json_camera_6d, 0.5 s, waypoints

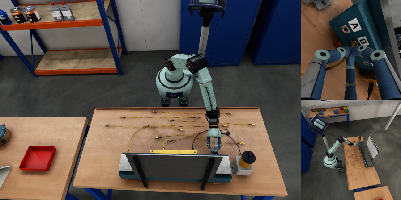R 412 331 1285, -1 98 -18, -92 -8 -39, 1, tips 0 -9 145, 7 4 145, -9 4 145. Base. Camera 1310, -10 -62 -78
{"arm": {"position": [0.412, 0.331, 1.285], "rotation": [0.397, -0.161, -0.904, -0.918, -0.081, -0.389], "gripper": 0.001, "thumb": [0.000, -0.009, 0.145], "index": [0.007, 0.004, 0.145], "middle": [-0.009, 0.004, 0.145]}, "base": [0.000, 0.000, 0.000]}

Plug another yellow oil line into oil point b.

{"arm": {"position": [0.412, 0.328, 1.288], "rotation": [0.396, -0.162, -0.904, -0.918, -0.083, -0.387], "gripper": 0.000, "thumb": [0.000, -0.005, 0.144], "index": [0.002, 0.001, 0.143], "middle": [-0.004, 0.002, 0.143]}, "base": [0.000, 0.000, 0.000]}
